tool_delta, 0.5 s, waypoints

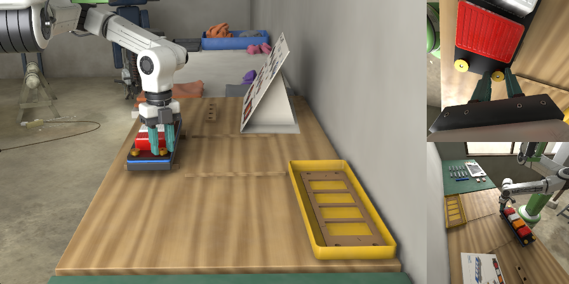R -145 459 1210, 1 100 0, 88 0 48, 32. Base. Camera 533, -1 35 94, 100 3 0

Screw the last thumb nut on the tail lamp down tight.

R500500500500501362500 B500500500
